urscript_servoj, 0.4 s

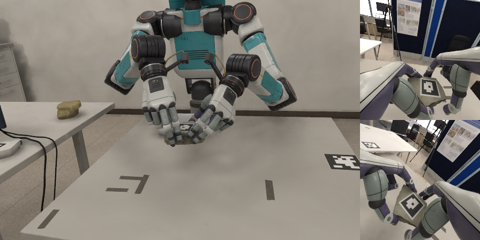R joints 69 6 -44 76 36 -79 31, 681 69 806, -6 17 -98, 95 31 -1, 85, tips 15 -3 122, 23 97 121, 6 98 123, -9 31 78, -18 32 70. L joints 42 25 -19 102 37 -65 60, 669 110 806, 22 -70 -68, -95 -30 0, 70, tips 15 -4 123, 24 -87 123, 6 -91 123, -8 -29 64, -17 -31 56. Torso joints 241. Camera 1286 265 1066, -90 -27 -34, -26 96 -7
servoj([1.2046, 0.0989, -0.7759, 1.3295, 0.6219, -1.3786, 0.5355]) # right
rq_move(22) # right
set_thumb([0.015, -0.003, 0.122]) # right
set_index([0.023, 0.097, 0.121]) # right
set_middle([0.006, 0.098, 0.123]) # right
set_ring([-0.009, 0.031, 0.078]) # right
set_little([-0.018, 0.032, 0.070]) # right
servoj([0.7244, 0.4306, -0.3292, 1.7817, 0.6466, -1.1323, 1.0486]) # left
rq_move(64) # left
set_thumb([0.015, -0.004, 0.123]) # left
set_index([0.024, -0.087, 0.123]) # left
set_middle([0.006, -0.091, 0.123]) # left
set_ring([-0.008, -0.029, 0.064]) # left
set_little([-0.017, -0.031, 0.056]) # left
set_torso([0.241])

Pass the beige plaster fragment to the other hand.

servoj([1.2045, 0.0993, -0.7758, 1.3309, 0.6219, -1.3789, 0.5360]) # right
rq_move(50) # right
set_thumb([0.015, 0.004, 0.122]) # right
set_index([0.023, 0.095, 0.121]) # right
set_middle([0.006, 0.094, 0.122]) # right
set_ring([-0.009, 0.031, 0.077]) # right
set_little([-0.018, 0.033, 0.070]) # right
servoj([0.7241, 0.4311, -0.3284, 1.7828, 0.6475, -1.1322, 1.0490]) # left
rq_move(105) # left
set_thumb([0.017, -0.035, 0.118]) # left
set_index([0.023, -0.069, 0.122]) # left
set_middle([0.006, -0.073, 0.121]) # left
set_ring([-0.008, -0.028, 0.063]) # left
set_little([-0.016, -0.031, 0.058]) # left
